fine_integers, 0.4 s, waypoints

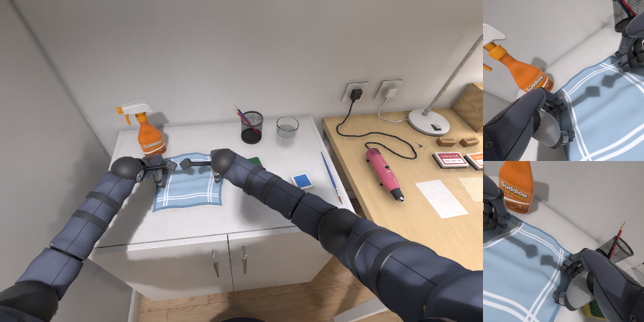R 625 20 775, 3 9 -100, 100 -1 3, 39, tips 14 20 124, 21 74 125, 4 74 125, -12 75 122, -28 76 109. L 625 198 776, 3 -8 -100, -100 0 -3, 40, tips 15 -20 125, 21 -74 126, 4 -74 126, -13 -75 122, -28 -76 109. Camera 124 -9 1444, 63 -7 -77, -11 -99 0
62503,2004,77529,-21964,-21806,-1368,3899,1386,1982,12394,2122,7371,12536,392,7392,12486,-1225,7467,12156,-2802,7632,10941,62505,19794,77589,21859,-21993,1265,3960,1528,-1951,12454,2065,-7378,12557,366,-7446,12556,-1257,-7455,12156,-2776,-7619,10948

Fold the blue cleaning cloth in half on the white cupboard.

62250,1949,76837,-21993,-21792,-1328,1785,1573,3743,12027,2021,6428,12335,392,6993,12386,-1225,6867,12156,-2702,7032,10941,62296,19814,77069,21850,-21976,1231,1935,1615,-3582,12152,2064,-6535,12457,366,-6935,12454,-1257,-6755,12156,-2776,-7019,10948
